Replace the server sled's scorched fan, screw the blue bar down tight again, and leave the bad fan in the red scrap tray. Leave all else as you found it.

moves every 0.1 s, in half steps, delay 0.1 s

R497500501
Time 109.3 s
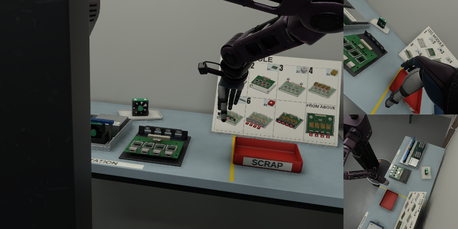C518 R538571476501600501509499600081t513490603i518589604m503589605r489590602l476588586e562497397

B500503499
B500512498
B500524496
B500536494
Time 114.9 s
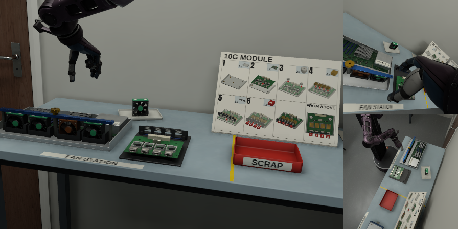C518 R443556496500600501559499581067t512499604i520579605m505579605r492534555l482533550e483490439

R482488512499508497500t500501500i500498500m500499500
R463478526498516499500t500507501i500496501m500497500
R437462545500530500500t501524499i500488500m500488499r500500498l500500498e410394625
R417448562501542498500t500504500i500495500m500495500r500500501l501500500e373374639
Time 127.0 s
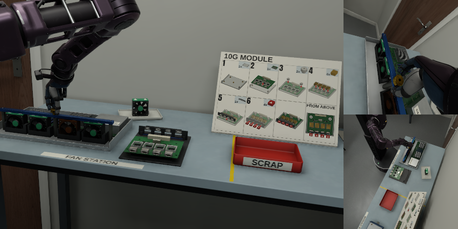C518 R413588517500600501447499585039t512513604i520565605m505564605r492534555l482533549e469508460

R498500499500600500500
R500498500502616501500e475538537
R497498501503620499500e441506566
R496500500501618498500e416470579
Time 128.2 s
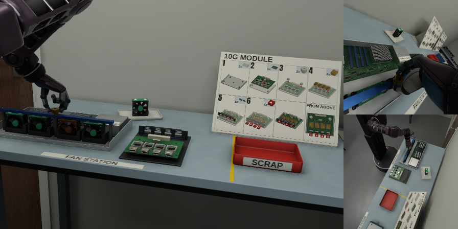C518 R415588517501600500590499543023t513522604i520557605m505558605r492534555l482533550e439502481

R498498499501482498500t501519493i499492498m499492497r500500497l501500498e495484496
R500498500498444499500t501520493i499489497m499488496l501501498
R501498498498406499500t501522491i499488496m500486495r500500498e566496467
R499498497500386500500t501526490i498487496m500485495r500500498l500500498e606524450
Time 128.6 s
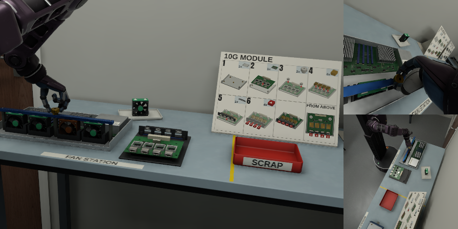C518 R414588517501600500577499564019t514525603i520555604m504557604r492534553l482534547e439499480

R496500498499382502500t502529487i498486496m500485494r500500498l500500498e631556432
R498498499499382502500t501530486i498486495r500500498e628570420
R498498499502382501500m501484493r500500498l500500498e607566417
R498500499502380501500r500500498e569532434
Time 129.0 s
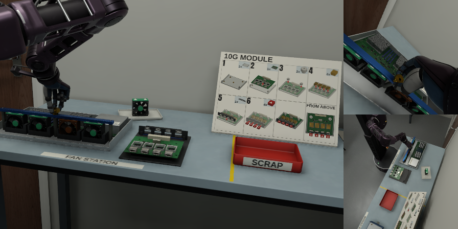C518 R414588517501600500507500600018t514525604i520554605m504556605r492534550l482534545e461507469

R498500499502388501500
R496500500502422501500
R496498500502452501500i497488496r500501499l500501499
R496500500499466502500e471458516
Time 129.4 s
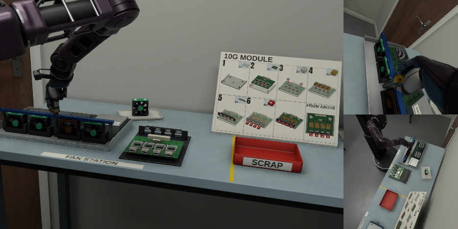C518 R413588517501600501444499583018t512524604i521553604m506556605r492534549l482534544e468507461

R497500501499470502500e477472514
R497498503500470500500e497500503
R497500503503470499500t504530487m498485494r499501499
R497500503502468501500
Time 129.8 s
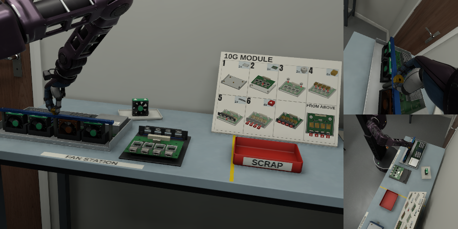C518 R413588516500600501427499569018t512524604i520553604m506556605r492535548l482535543e465501463

R497500503500454500500t503529486i499490496m499487494e539592480
R497500503498432499500t501529487
R497500503497416501500
R495500502499402502500
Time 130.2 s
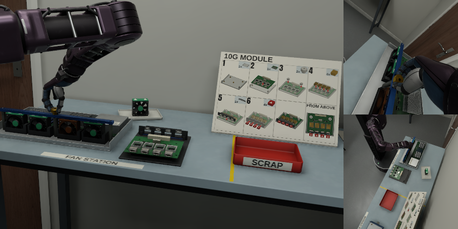C518 R413588516501600501407500537018t514524604i520554604m504555605r491536547l482535543e471516460

R493498501499388502500t500530486i498488496m500486494r500501500
R493498501499382502500
R493498501499390502500e427496569
R492498499500426500500t499531485
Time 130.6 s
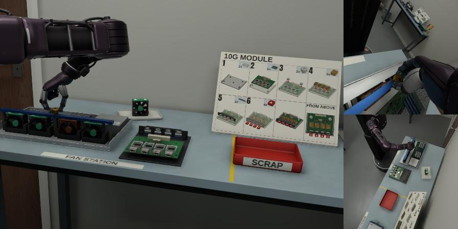C518 R414588515499600501407499463018t515524604i521554604m505555604r491536547l482535543e464526469

R492498499498468499500
hold
R492498499t498530486m500487495
hold
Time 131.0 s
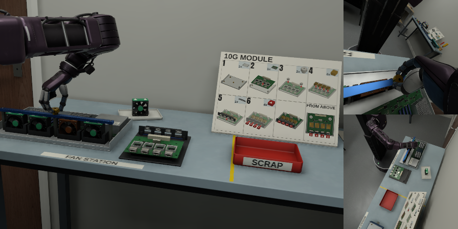C518 R414588515498600500418499443018t515524604i521554604m505555605r491536547l482535543e457525475

Rt498516495i499494499m500493498
R492498499500502500500t501500500i499500500m499500500
R492500499500528500500t500498500i500502500m499502500
R492500499500570500500t500497500i500504500m500504500e546488463
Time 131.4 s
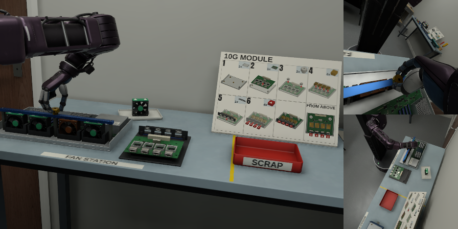C518 R413588515499600500417499445021t515522604i521554605m505556605r491536547l482535543e457524475

R496500498500602500500t499492499i500510500m500509500r500500501l500500501
R499498497500616500500t498493499i500510500m500507500r500498505l501498502e562466435
R500498496500614500500t498494500i499506500r500499503l500498504
R497498497500604500500t499498500r500498505l500499503e525438463
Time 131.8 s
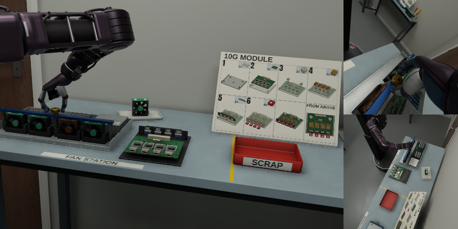C518 R413588516500600501401500511037t514514604i521564605m505564605r491535550l482534544e467521466

R496498500501592503500t499501501r500499504l500500502
R496498500501570503500r500499504l500501503
R498496499501550503500r500500502e466426514
R499498497500536500500i500500501r500500501l500500501e476456509
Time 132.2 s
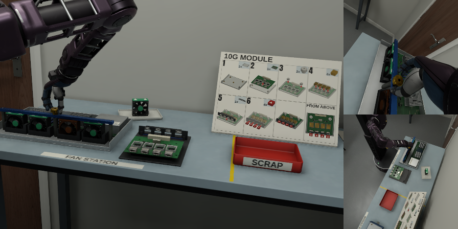C518 R413588517500600501423499564038t513514605i520565605m505564605r491534555l482533548e467506462

R495498496499532502500l500500501
R497500497500534500500
R500498500500536500500
R501498503500536500500l501500501
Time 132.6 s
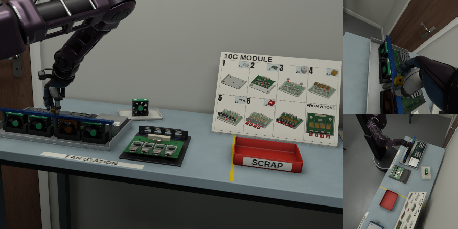C518 R413588517500600501440499580038t513514605i520565606m505564605r491534555l481534549e467503462

R496500500500558500500e525568487
R496500500501592498500
R500498500503614499500l500499500e486552527
R497498501503618499500e454516557
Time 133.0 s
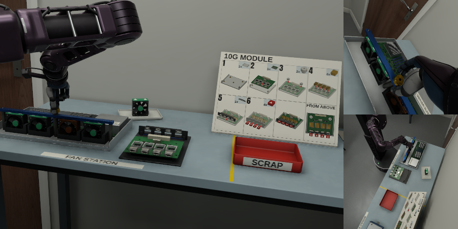C518 R414588517501600501485500599038t513514605i520565606m505564605r492534555l482534550e471516460

R496500500500618500500e430482572
R496502500498618499500e399448583
R498500499499620497500e375416579
R499496497499616497500t500504500i500496500m500497501e370418564
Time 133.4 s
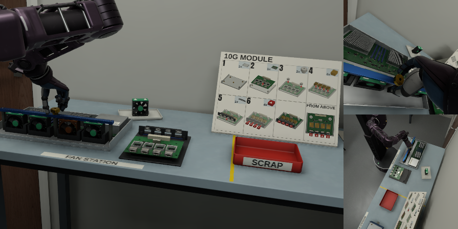C518 R414589517500600500562500578038t513514605i520565606m505564605r492534555l482533550e458514473

R499496497502582496500t500507500i500493500m500493501e404442537
Rt501511498i500494499m500496499r500500499
R502498496498506499500t500505500i500494500m500494500r500500501e479484504
R501498498t500504500i500494500m500499499e487482501
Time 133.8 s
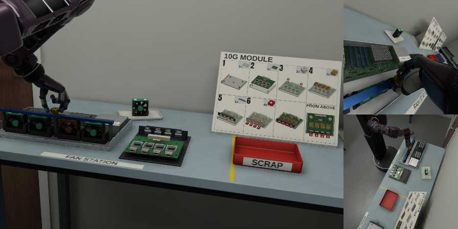C518 R415588517501600501591499542024t513522604i520558605m505560605r492534555l482533550e440503481

R498498499498498499500t499497501r500500501e485482500
R496498498500494500500t500509498i499497499m500497499r500500499e487484499
R496500498501460498500t502520493i499492497m500491497r500500497l501500498e508482491
R496500498500418500500t502518494
